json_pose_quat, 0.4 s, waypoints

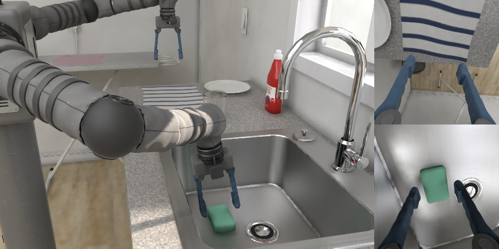R 540 -324 799, 18 -2 -98, 98 -11 18, 75. L 594 409 1056, 0 0 -100, -98 18 0, 91. Camera 213 -1062 1373, 28 88 -39, 95 -30 0
{"right": {"position": [0.540, -0.324, 0.799], "rotation": [0.068, 0.742, 0.664, 0.060], "gripper": 0.075}, "left": {"position": [0.594, 0.409, 1.056], "rotation": [0.000, -0.642, 0.767, 0.000], "gripper": 0.091}}

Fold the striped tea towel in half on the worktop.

{"right": {"position": [0.540, -0.325, 0.957], "rotation": [0.064, 0.742, 0.665, 0.058]}}
